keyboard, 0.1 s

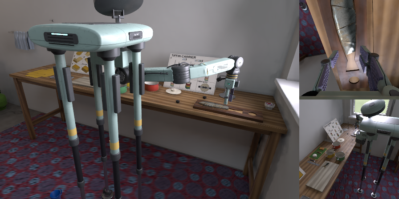R 501 470 1089, 0 100 0, 57 0 82, 56. Base. Camera 548, 1 40 92, 100 -2 0

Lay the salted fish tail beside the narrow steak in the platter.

> r2
